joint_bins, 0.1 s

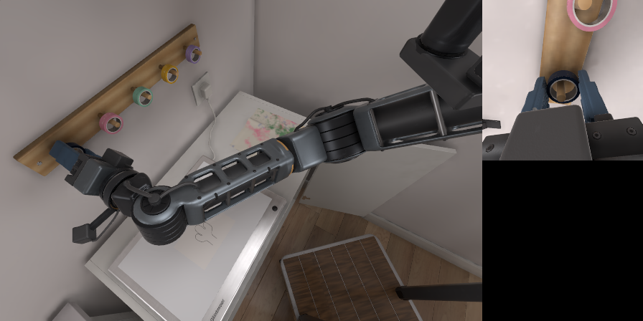R joints -49 43 -61 79 -46 -66 146, 531 743 1117, 71 70 -3, 24 -28 -93, 41. Torso joints 489. Camera 242 479 1446, 51 -9 -85, -22 -97 -4

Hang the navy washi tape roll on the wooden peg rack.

128 127 128 128 128 128 128 164 128
